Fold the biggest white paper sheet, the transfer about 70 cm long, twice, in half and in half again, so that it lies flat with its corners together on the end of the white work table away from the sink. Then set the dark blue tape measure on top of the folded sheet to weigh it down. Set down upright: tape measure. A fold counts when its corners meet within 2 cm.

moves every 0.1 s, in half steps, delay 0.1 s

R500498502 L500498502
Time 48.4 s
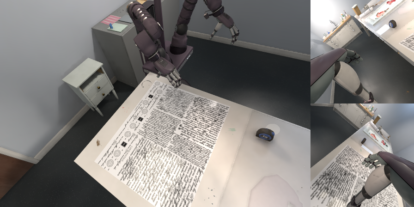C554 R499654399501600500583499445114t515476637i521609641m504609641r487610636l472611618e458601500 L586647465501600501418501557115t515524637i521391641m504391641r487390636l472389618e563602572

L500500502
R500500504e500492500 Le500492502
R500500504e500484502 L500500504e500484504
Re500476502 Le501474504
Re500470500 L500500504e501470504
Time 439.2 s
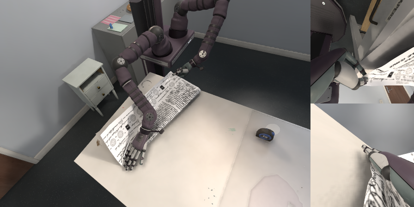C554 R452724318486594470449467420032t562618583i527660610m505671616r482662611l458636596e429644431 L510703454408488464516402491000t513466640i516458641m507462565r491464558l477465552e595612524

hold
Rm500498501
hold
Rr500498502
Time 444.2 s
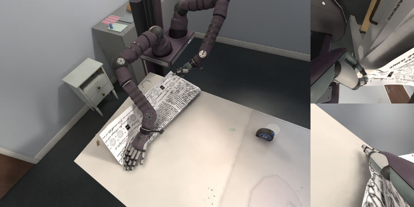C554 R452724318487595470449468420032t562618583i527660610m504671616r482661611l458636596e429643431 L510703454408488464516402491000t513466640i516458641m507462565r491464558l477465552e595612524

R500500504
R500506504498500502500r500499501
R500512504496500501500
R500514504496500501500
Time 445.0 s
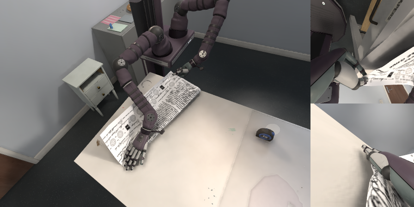C554 R452726318484593467450464421033t562618583i527660610m504672615r481662610l458637596e429646431 L510703454408488464516402491000t512466640i516458641m507462565r491464558l477465552e595612524

R503470506502504498500m500497503e498488500
R507458509500506498500r500498502
R511456511500508500500m501500500
R514462514500510502500m500501499r500501500l500501499
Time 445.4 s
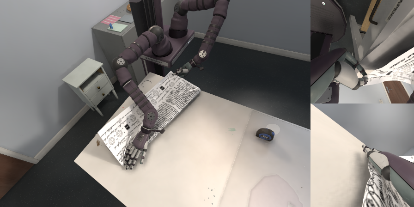C554 R452723318484593468448465422031t561618582i527660610m504669617r482660612l459635597e428644431 L510702454408488464516402491000t513466640i516458641m507462565r491464558l477465552e595612523

R522468521500512504500r500501499
R529474528500514504500r500501499
R534478534500514504500
R538482539500514504500
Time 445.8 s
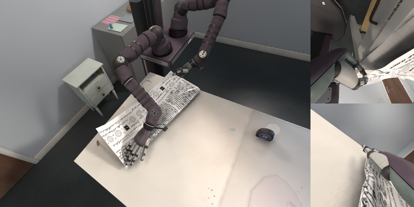C554 R456717321481593469444463426032t562618582i527660610m504670617r482661612l459636596e430640431 L510703454408488464516402491000t513466640i516458641m507462565r491464558l477465552e595612523

R537486541501514504500
R535492541501512504500
R528494532500508504500
hold
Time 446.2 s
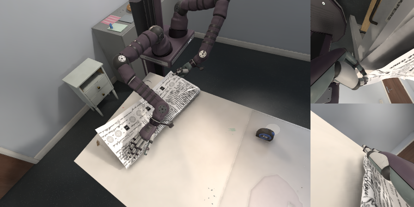C554 R462715328476592470438462431032t562618582i527660610m504670617r482662611l459636596e432638429 L510703454408488464516402491000t513466640i516458641m507462565r491464558l477465552e595612523

hold
hold
hold
hold
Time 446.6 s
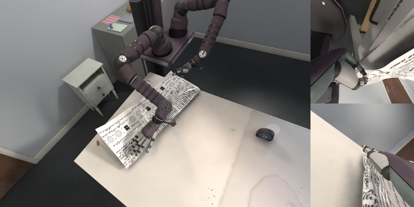C554 R464715330474592470438461432032t562618582i527660610m504670617r482662611l459636596e433638428 L510703454408488464516402491000t513466640i516458641m507462565r491464558l477465552e595612523

hold
hold
hold
hold
hold
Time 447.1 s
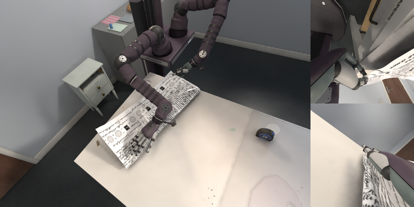C554 R464715330474592471438461432032t562618582i527660610m504670617r482662611l459636596e433638428 L510703454408488464516402491000t513466640i516458641m507462565r491464558l477465552e595612523

R495506495500502500500e504516497
R490516487
R486526482500504500500
R486530482500504500500
R490536487500504500500
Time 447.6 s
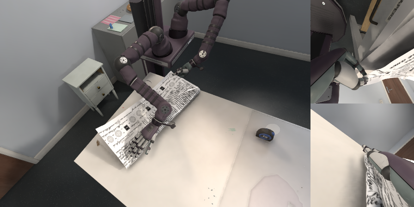C554 R462717328474592471437461433032t562618582i527660610m504670617r482662611l459636596e434641427 L510703454408488464516402491000t513466640i516458641m507462565r491464558l477465552e595612524

R491540493500504500500
R496538498
R498532502
R500506504
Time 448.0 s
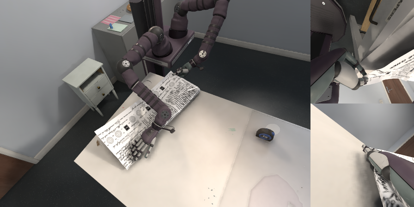C554 R461724326473592472435461434032t562618582i527660610m504670617r482662611l459636596e436646426 L510703454408488464516402491000t513466640i516458641m507462565r491464558l477465552e595612524

R501482506e496498501
R505462509
R512458514
R523462525
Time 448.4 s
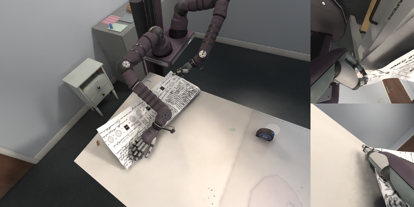C554 R461724326473592472435461434032t562618582i527660610m504671616r482662610l459636596e436646426 L510703454408488464516402491000t513466640i516458641m507462565r491464558l477465552e595612524

R534470536
R543480548
R546490550e498500500
R546504550
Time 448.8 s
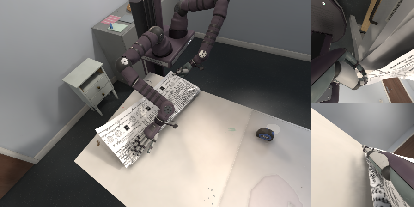C554 R466718332473592472435461435032t562618582i527660610m504670616r482662611l459636596e435642427 L510703454408488464516402491000t513466640i516458641m507462565r491464558l477465552e595612524

R543516548
R534528538e515506490
R523534527e518498488
R510536515
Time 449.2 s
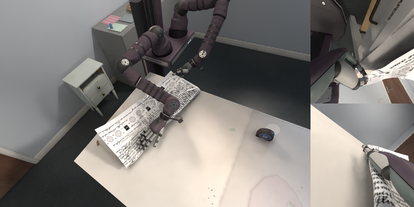C554 R474721340473592472435461434032t562618582i527660610m504670616r482662611l459636596e436643426 L510703454408488464516402491000t513466640i516458641m507462565r491464558l477465552e595612523

R505536511
R503526506
hold
Rm500496505r500498502l500499501
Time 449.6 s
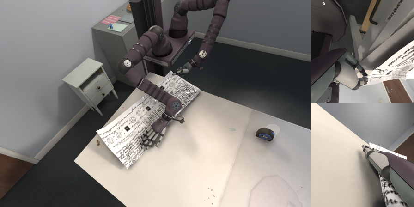C554 R476727341473592471436460435033t562618582i527660610m504673613r482663609l459637595e439644424 L510703454408488464516402491000t512466640i516458641m507462565r491464558l477465552e595612523

hold
Rm500496505r500497503
hold
Rm499497504r500497504
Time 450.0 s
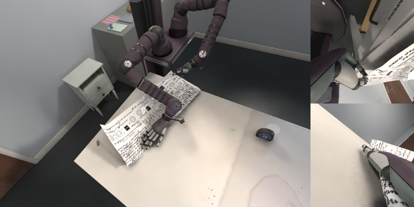C554 R476727341473592472436460435032t562618582i527660610m504671615r481663609l459636596e439644424 L510703454408488464516402491000t512466640i516458641m507462565r491464558l477465552e595612523

hold
Rr501497504
Rr501496504
Rm500497503
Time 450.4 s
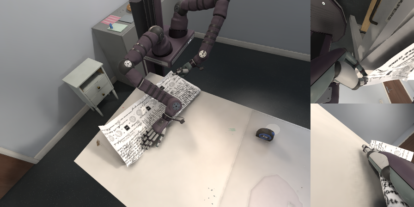C554 R476727341472592471436460435032t562618582i527660610m504671616r481662610l459636596e439644424 L510703454408488464516402491000t512466640i516458641m507462565r491464558l477465552e595612523

hold
Rm500497503
Rr501496504
Rr501496505
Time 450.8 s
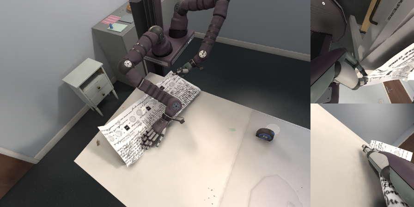C554 R476727341472592471436460435032t562618582i527660610m504671616r482662610l459636596e439644424 L510703454408488464516402491000t512466640i516458641m507462565r491464558l477465552e595612523

hold
Rm499497503
hold
hold
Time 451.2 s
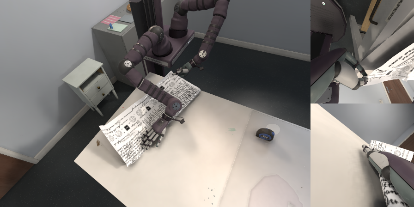C554 R476727341472592471436460435032t562618582i527660610m504670616r482662610l459636596e439644424 L510703454408488464516402491000t512466640i516458641m507462565r491464558l477465552e595612523

hold
Rr501495505
hold
hold
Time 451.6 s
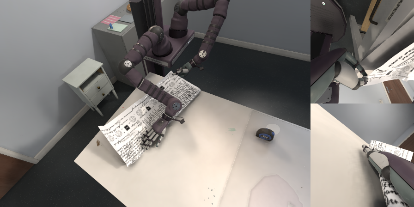C554 R476727341472592471436460435032t562618582i527660610m504670616r482662611l459636596e439644424 L510703454408488464516402491000t512466640i516458641m507462565r491464558l477465552e595612523

hold
hold
hold
hold
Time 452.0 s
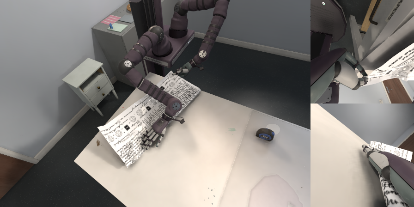C554 R476727341472592471436460435032t562618582i527660610m504670616r482661611l459636596e439644424 L510703454408488464516402491000t512466640i516458641m507462565r491464558l477465552e595612523

hold
hold
Rm500498502
hold
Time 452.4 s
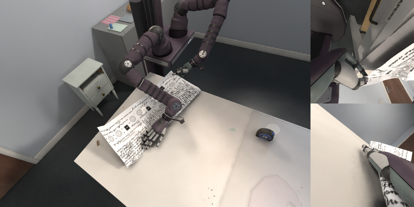C554 R476727341472592471436460435032t562618582i527660610m504670616r482661611l459636596e439644424 L510703454408488464516402491000t512466640i516458641m507462565r491464558l477465552e595612523

hold
R501492506r501495506
R503476508
R505462511
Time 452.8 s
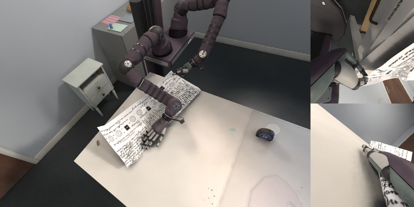C554 R476727341472592471436460435032t562618582i527660610m504670616r482661611l459636596e439644424 L510703454408488464516402491000t512466640i516458641m507462565r491464558l477465552e595612523

R506452515m500501500r500497503
R513454522500498498500m500502498r499501498
R522458533502494498500r499504496
R533470544502492498500r499504496
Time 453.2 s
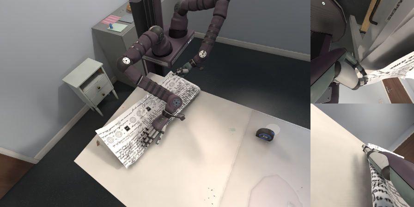C554 R477720344473592472435461434032t562618582i527660610m504670617r482657616l459636596e437639425 L510702454408488464516402491000t512466640i516458641m507462565r491464558l477465552e595612523

R540482553502492498500
R544498556r500501499
R544512554e520494488
R535524545
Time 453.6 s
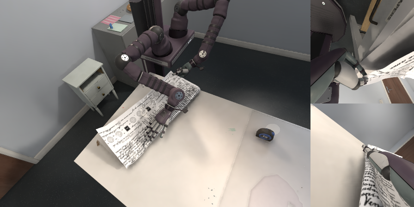C554 R484717352476593472438463431032t562618582i527660610m504670616r482661611l459636596e437636426 L510702454408488464516402491000t512466640i516458641m507462565r491464558l477465552e595612523

R524534531
R514542520
R509544511
R505526509
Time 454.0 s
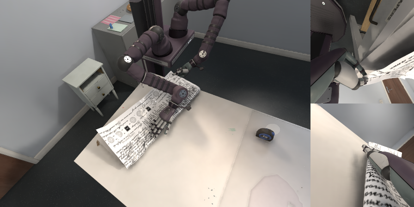C554 R489722358476593472438463431032t562618582i527660610m504671616r482662611l459636596e440638424 L510703454408488464516402491000t512466640i516458641m507462565r491464558l477465552e595612523

R503494508
R505468511
R508454513e502460502
R515454522500496500500e512444501
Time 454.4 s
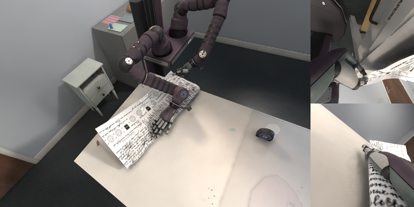C554 R490723359476593472438463431032t562618582i527660610m504671616r482662611l459636596e441637423 L510703454408488464516402491000t512466640i516458641m507462565r491464558l477465552e595612523

R524460535500492500500
R532472548500490500500
R540482555500490500500
R544500556
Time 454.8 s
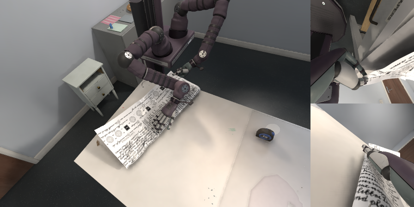C554 R494717364477593471441463429032t562618582i527660610m504671616r482662611l459636596e443630424 L510703454408488464516402491000t512466640i516458641m507462565r491464558l477465552e595612524

R542516552500496500500e530510482
R535530543e539506481
R524536531
R513542522
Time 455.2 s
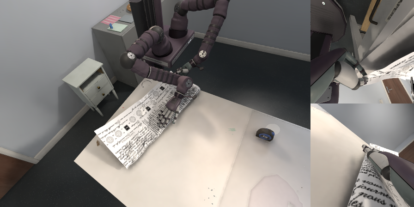C554 R502720373478593470443463427032t562618582i527660610m504671616r482662611l459636596e449631420 L510703454408488464516402491000t512466640i516458641m507462565r491464558l477465552e595612524

R506542515
R501534508
R501518504
hold
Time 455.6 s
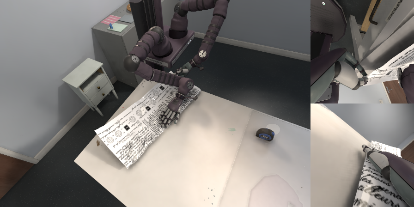C554 R503727375478593470443462427033t562618582i527660609m505672614r482662611l459636596e451635419 L510702454408488464516402491000t512466640i516458641m507462565r491464558l477465552e595612524

Rm499498503r500499501
Ri500499501
Rm499497504r500498501
hold
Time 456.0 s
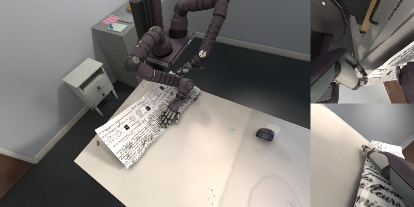C554 R503727375477592469443462427033t562618582i527660609m504673614r481662610l459636596e451635419 L510703454408488464516402491000t512466640i516458641m507462565r491464558l477465552e595612524

Ri500499501m500496504
hold
Rm500496504r501499502
Rm500496505
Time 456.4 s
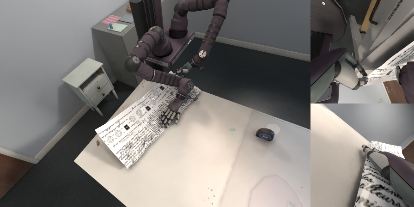C554 R503727375477592469443462427033t562618582i527659610m504672615r482661610l459636596e451635419 L510703454408488464516402491000t512466640i516458641m507462565r491464558l477465552e595612524

R500502504
Rm500495505
Rm500495505
Rm500495506
